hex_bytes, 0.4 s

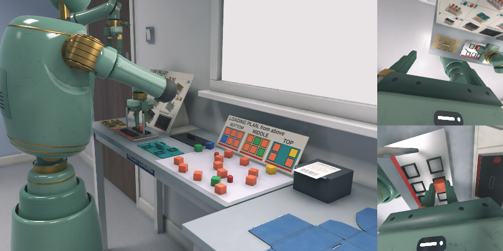R -215 398 1546, 0 100 0, 82 0 58, 24. L -369 82 1794, 0 100 0, 56 0 -83, 110. Base. Camera 441, 0 25 97, 100 0 0

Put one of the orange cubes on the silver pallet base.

7FF800827800800800DAC800800800800800800000800800800
